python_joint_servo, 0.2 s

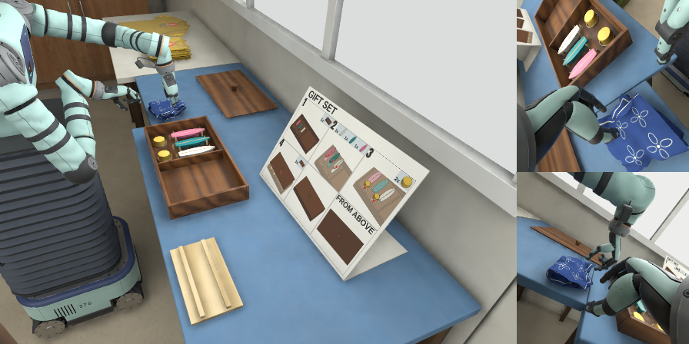R joints 26 14 -63 134 8 -126 119, 361 -1 87, 42 21 -88, 90 -21 38, 26, tips 12 13 105, 13 66 105, 5 37 62. L joints 75 25 -60 85 97 -105 22, 498 12 71, 2 48 -87, -21 86 47, 22, tips 13 -15 104, 13 -63 106, 5 -36 63. Torso joints 226. Base. Camera 294 -1203 677, 33 71 -62, 91 -41 2
right.servo_j([0.457, 0.239, -1.108, 2.331, 0.138, -2.203, 2.072])
right.gripper.move(0.026)
right.move_thumb(0.012, 0.013, 0.105)
right.move_index(0.013, 0.066, 0.105)
right.move_middle(0.005, 0.037, 0.062)
left.servo_j([1.308, 0.439, -1.045, 1.484, 1.691, -1.825, 0.383])
left.gripper.move(0.022)
left.move_thumb(0.013, -0.015, 0.104)
left.move_index(0.013, -0.063, 0.106)
left.move_middle(0.005, -0.036, 0.063)
torso.move(0.226)
base.move(0.000, 0.000, 0.000)

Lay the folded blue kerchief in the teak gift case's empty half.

right.move_thumb(0.013, 0.013, 0.105)
right.move_index(0.012, 0.066, 0.105)
left.servo_j([1.222, 0.559, -0.952, 1.607, 1.724, -1.752, 0.277])
